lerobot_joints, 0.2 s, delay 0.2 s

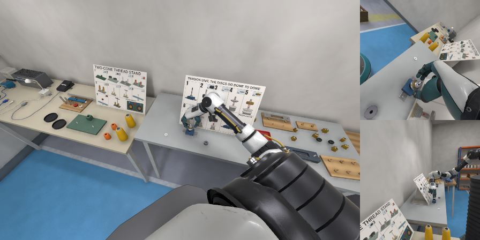R joints 4 44 104 70 -76 -42, 423 -348 77, 0 0 -100, 62 79 0, 34, tips 15 22 125, 24 71 125, 6 71 125, -10 40 66, -21 39 60. Torso joints 440. Base. Head -32 50. Camera 57 -46 688, 54 -34 -77, -53 -85 0
{"j1.pos": 3.9, "j2.pos": 44.1, "j3.pos": 103.9, "j4.pos": 70.1, "j5.pos": -75.9, "j6.pos": -42.0, "grip.pos": 35, "thumb_x.pos": 15.3, "thumb_y.pos": 22.5, "thumb_z.pos": 124.8, "index_x.pos": 24.1, "index_y.pos": 71.1, "index_z.pos": 125.4, "middle_x.pos": 6.2, "middle_y.pos": 71.4, "middle_z.pos": 125.3, "ring_x.pos": -9.9, "ring_y.pos": 40.1, "ring_z.pos": 66.1, "little_x.pos": -21.1, "little_y.pos": 39.5, "little_z.pos": 59.6, "t1.pos": 439.6, "forward.pos": 0.0, "left.pos": 0.0, "turn_left.pos": 0.0, "pan.pos": -32.1, "tilt.pos": 50.0}

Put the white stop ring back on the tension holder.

{"j1.pos": 4.2, "j2.pos": 45.5, "j3.pos": 105.2, "j4.pos": 71.1, "j5.pos": -76.3, "j6.pos": -40.5, "grip.pos": 35, "thumb_x.pos": 15.5, "thumb_y.pos": 22.6, "thumb_z.pos": 124.8, "index_x.pos": 24.2, "index_y.pos": 71.1, "index_z.pos": 125.4, "middle_x.pos": 6.2, "middle_y.pos": 71.2, "middle_z.pos": 125.3, "ring_x.pos": -9.9, "ring_y.pos": 40.5, "ring_z.pos": 65.9, "little_x.pos": -20.8, "little_y.pos": 39.5, "little_z.pos": 59.8, "t1.pos": 439.6, "forward.pos": -0.1, "left.pos": -0.1, "turn_left.pos": 0.0, "pan.pos": -32.1, "tilt.pos": 50.0}
